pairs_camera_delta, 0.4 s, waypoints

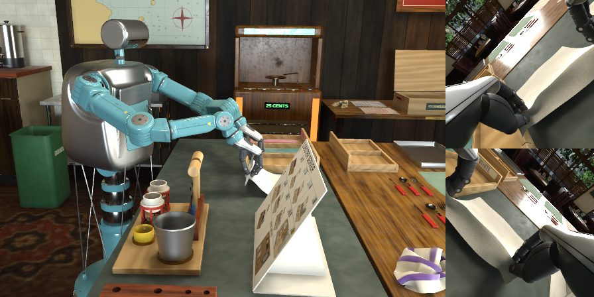R 102 87 1521, -1 96 29, 100 2 -2, 0, tips 16 38 124, 21 52 125, 5 53 124. L 123 34 1706, -1 96 30, -99 -5 12, 0, tips 16 -41 122, 21 -56 125, 4 -56 124. Base. Camera 601, 1 -96 -28

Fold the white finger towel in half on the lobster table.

R: position x=-10 y=-28 z=-8 rotation rx=-0.6 ry=+0.0 rz=-0.3 thumb thumb_x=+1 thumb_y=+14 thumb_z=-5 index index_x=+0 index_y=-9 index_z=-3 middle middle_x=+0 middle_y=-3 middle_z=-1 | L: position x=-9 y=-26 z=-7 rotation rx=-0.5 ry=+0.1 rz=-0.2 thumb thumb_x=+0 thumb_y=-10 thumb_z=-4 index index_x=-1 index_y=+8 index_z=-3 middle middle_x=+0 middle_y=+3 middle_z=-1 | base forward=+0 left=+0 turn_left=+0.0
